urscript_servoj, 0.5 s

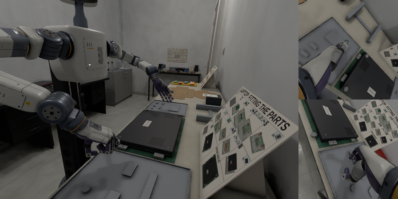R joints 54 89 -88 119 79 -24 -9, 406 -342 43, 2 2 -100, 78 62 2, 20, tips 17 22 107, 17 71 108, 6 43 74, -10 40 66, -21 39 59. L joints 6 78 -29 127 53 -43 129, 465 256 110, 30 -81 -50, -54 -58 61, 30, tips 56 -104 74, 27 -143 97, 4 -154 102, -18 -145 97, -40 -123 85. Torso joints 719. Base. Camera 688 -690 380, -31 90 -30, 94 33 3
servoj([0.9493, 1.5597, -1.5280, 2.0822, 1.3709, -0.4129, -0.1585]) # right
rq_move(202) # right
set_thumb([0.017, 0.022, 0.107]) # right
set_index([0.017, 0.071, 0.108]) # right
set_middle([0.006, 0.043, 0.074]) # right
set_ring([-0.010, 0.040, 0.066]) # right
set_little([-0.021, 0.039, 0.059]) # right
servoj([0.1071, 1.3528, -0.5004, 2.2142, 0.9187, -0.7422, 2.2469]) # left
rq_move(177) # left
set_thumb([0.056, -0.104, 0.074]) # left
set_index([0.027, -0.143, 0.097]) # left
set_middle([0.004, -0.154, 0.102]) # left
set_ring([-0.018, -0.145, 0.097]) # left
set_little([-0.040, -0.123, 0.085]) # left
set_torso([0.719])
set_base([0.000, 0.000, 0.0000])

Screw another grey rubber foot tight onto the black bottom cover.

servoj([0.9205, 1.5935, -1.5381, 1.8126, 2.0880, -0.4335, -0.9673]) # right
rq_move(201) # right
set_index([0.017, 0.072, 0.108]) # right
set_middle([0.006, 0.044, 0.073]) # right
servoj([0.1095, 1.3505, -0.5011, 2.2132, 0.9198, -0.7455, 2.2451]) # left
set_thumb([0.057, -0.104, 0.074]) # left
set_middle([0.004, -0.153, 0.103]) # left
set_ring([-0.018, -0.145, 0.098]) # left
set_little([-0.040, -0.122, 0.085]) # left
